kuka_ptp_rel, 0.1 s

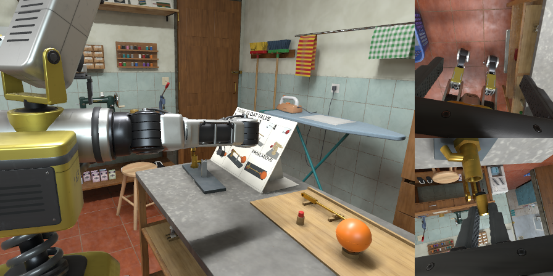R joints 68 74 -76 70 -38 46 110, 564 -437 125, 67 53 -52, -62 78 0, 15. L joints 122 13 -87 79 120 -105 71, 404 15 348, 0 0 -100, 0 -100 0, 110. Torso joints 381. Base. Camera -603 -216 472, 94 -22 -26, -23 -97 1

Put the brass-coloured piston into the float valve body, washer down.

R: PTP_REL {A1 -0.40, A2 -0.24, A3 0.08, A4 -0.48, A5 0.38, A6 0.01, A7 -0.60}
R: GRIP(8.7)
L: PTP_REL {A1 -0.02, A2 -0.04, A3 -0.01, A4 -0.06, A5 -0.01, A6 0.00, A7 -0.03}
